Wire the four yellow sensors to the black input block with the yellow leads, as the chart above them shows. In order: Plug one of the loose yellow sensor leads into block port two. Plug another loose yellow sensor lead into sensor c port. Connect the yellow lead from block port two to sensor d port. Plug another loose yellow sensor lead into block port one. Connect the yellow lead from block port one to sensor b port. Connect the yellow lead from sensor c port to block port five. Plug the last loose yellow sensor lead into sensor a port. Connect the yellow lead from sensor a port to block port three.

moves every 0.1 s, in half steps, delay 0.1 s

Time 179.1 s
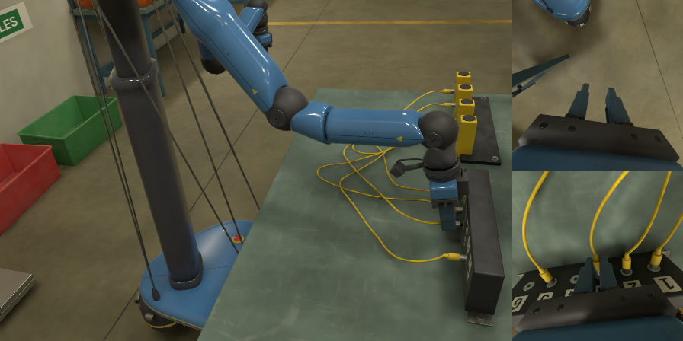C533 R591666439520598494530500595013e510610482 L494665694500600501452499588032e456629627

R500506504
R501502506
R500498504
R499496498
R501496497
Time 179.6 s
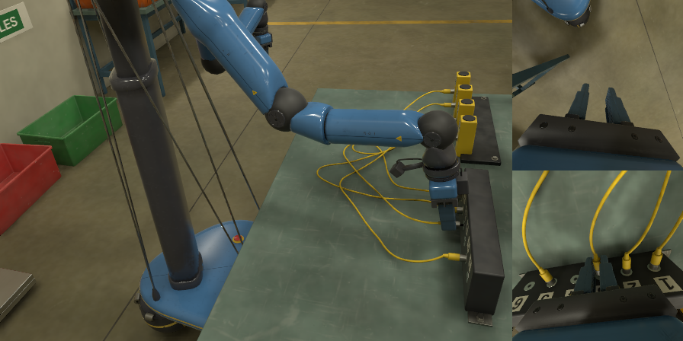C533 R591666439520598493531500595013e509610482 L494665694500600501452499588032e456629626

R505500496
R513502494
R521502493
R523500492
R520500491
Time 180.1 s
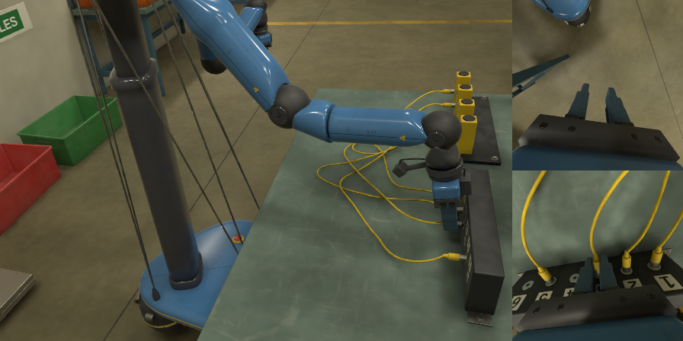C533 R592666439519598494530500595013e513607481 L494665694500600501452499588032e456629627

R509500496
R497502499
R491502500
hold
hold
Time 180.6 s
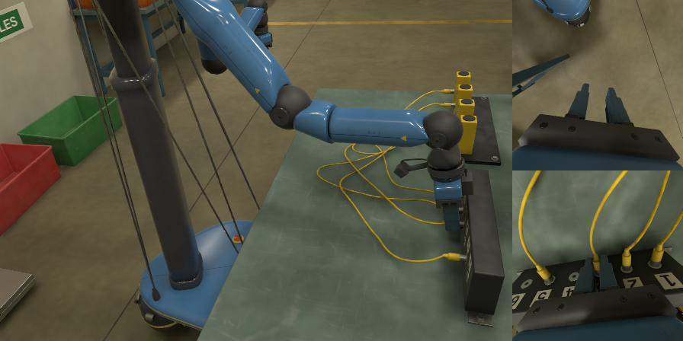C533 R593666439520598494530500595013e511609482 L494665694500600501452499588032e456629627

hold
R494500501501500502540
R494500501501500502540
R494500501501502502540
R496500502500502500538
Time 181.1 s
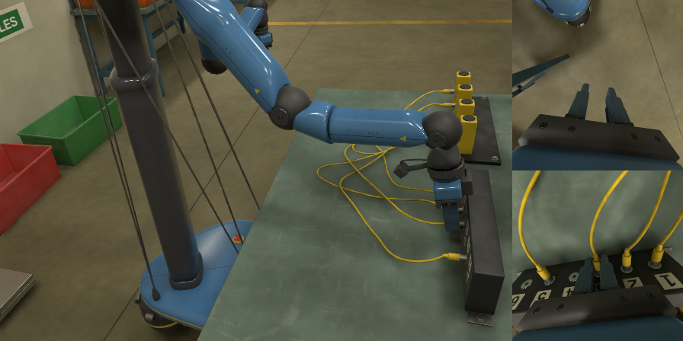C533 R592666439520598494530500595029e511609482 L494665694500600501452499588032e456629627

hold
hold
hold
hold
R499490498
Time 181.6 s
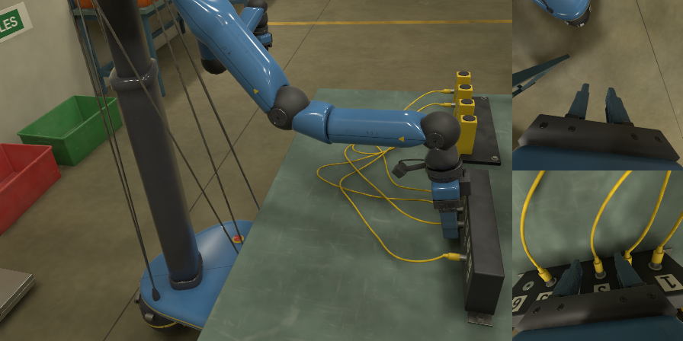C533 R592666439520598494531500595060e511609482 L494665694500600501452499588032e456629627

R497474499
R485466505501500502500
R462472513502500504500
R432478520502500510500
R399484529507498519500
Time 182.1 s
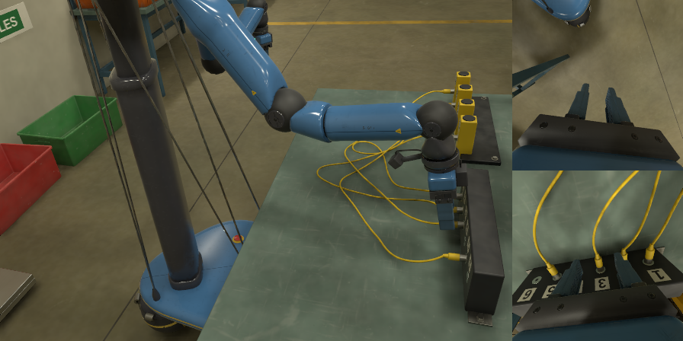C533 R586660441518598495531500595060e505613484 L494665694500600501452499588032e456629627

R389488532508498523500
R402492530507500521500
R428496525505500515500
R452500516502500510500
R473502508
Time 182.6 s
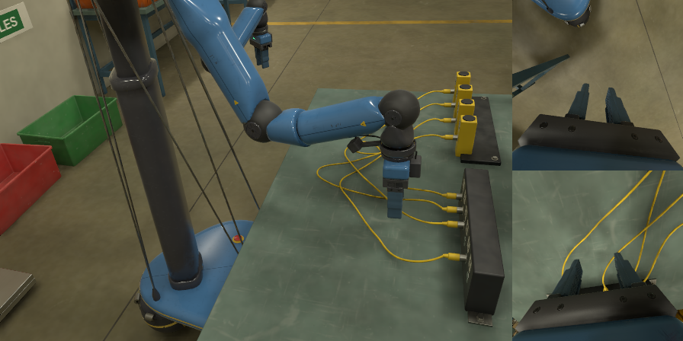C533 R561657448502600500530500595060e494621489 L494665694500600501452499588032e456629627

R490502502502500504500
hold
hold
hold
B502502500
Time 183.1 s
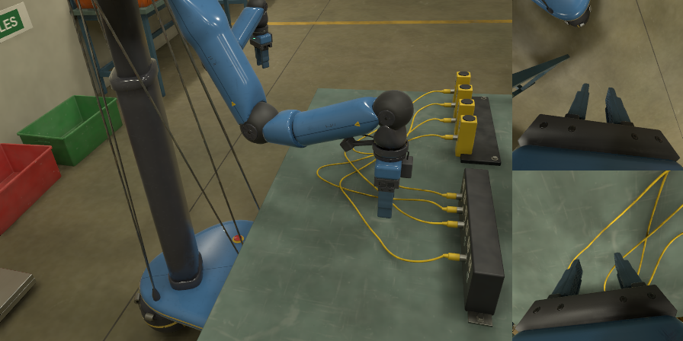C533 R559657449500600500530500595060e494621489 L494665694500600501452499588032e456629627

B509508502
R501498502 B518515503
B525521504
B529525505
B530527506
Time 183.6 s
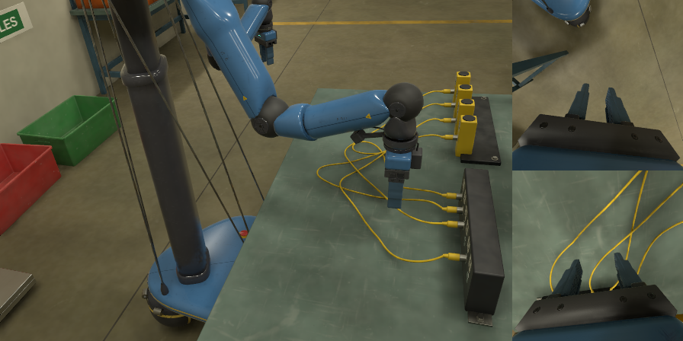C533 R570657460500600501529499596060e505621500 L502665704500600501451499587032e465629636

B528525505
B523520504
B515513503
B507506502
hold
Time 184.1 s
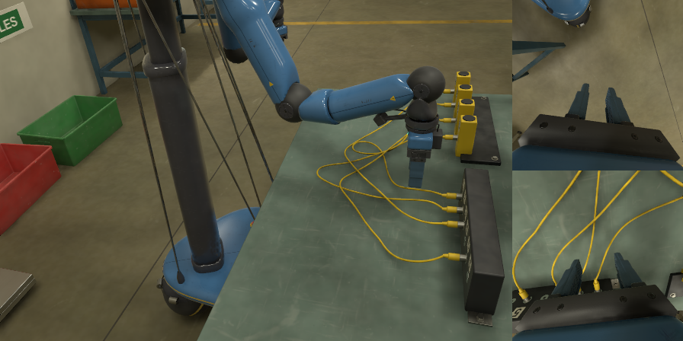C533 R582657473499600500528500596060e515621511 L510666716500600501450499586032e474629647

hold
hold
hold
hold
R509500514500500500472
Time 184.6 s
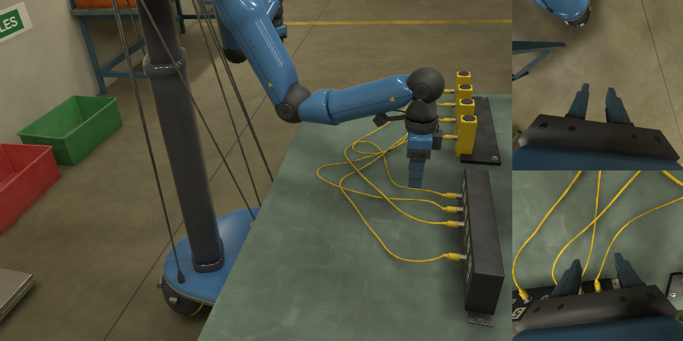C533 R581657472500600501528500596060e515621511 L510665715500600501450499586032e474629647

R517500527
R530500550
R543502573
R554502592
R561502602500502500500
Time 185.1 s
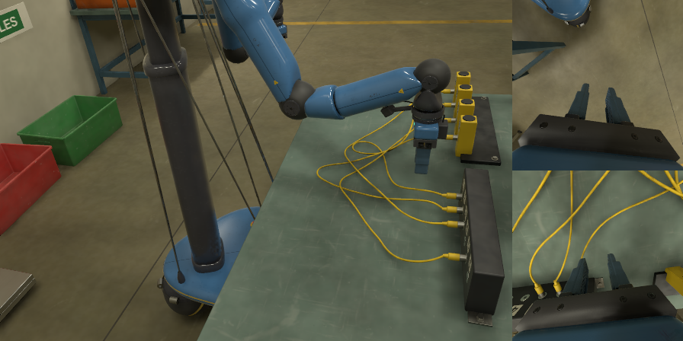C533 R591658489500600500528500596032e520620516 L510665715500600501450499586032e474629647

R561502604
R561500604
R563498603
R562500601501502497500
R561502604
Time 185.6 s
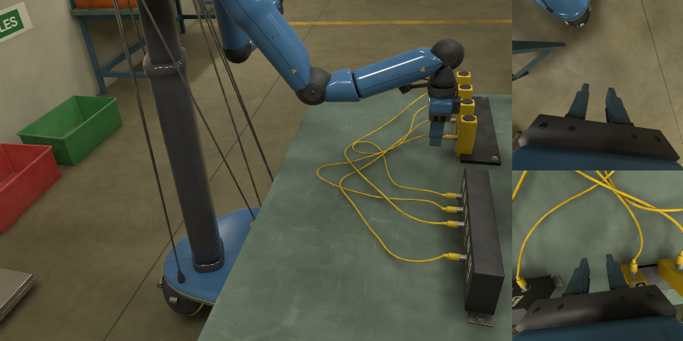C533 R607658515500600500529500596032e529616524 L510665715500600501450499586032e474629647

R561502604500502500500
R560500600
R553500595
R543500577
R532500560
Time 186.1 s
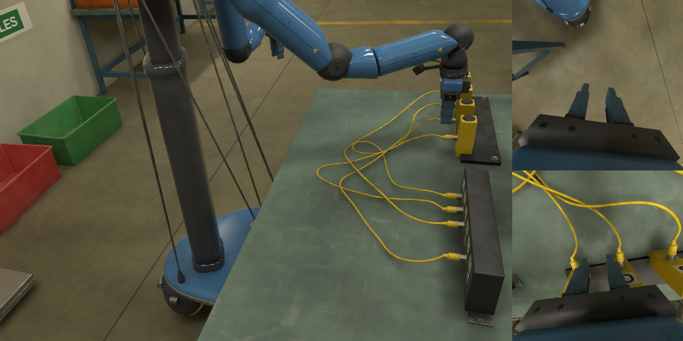C533 R623659543499600499530501595032e543606535 L510665716500600501450499586032e474629647

R523500540
R516500526
R508498512
hold
hold
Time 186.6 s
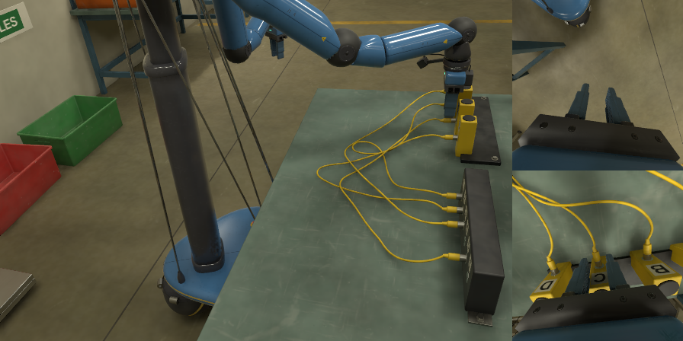C533 R628659551500600500530500595032e549599540 L510665715500600501450499586032e474629647

hold
hold
hold
R499500498
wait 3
R500508500
R499518498
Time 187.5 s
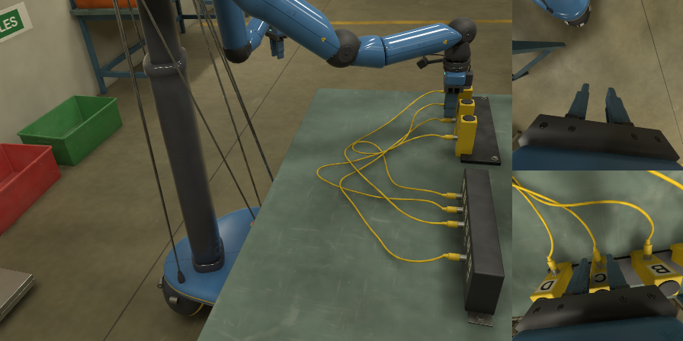C533 R628659551500600500530500595032e549599540 L510665715500600501450499586032e474629647

R497526499
R498530501
R499526503
R500516500
R500508500
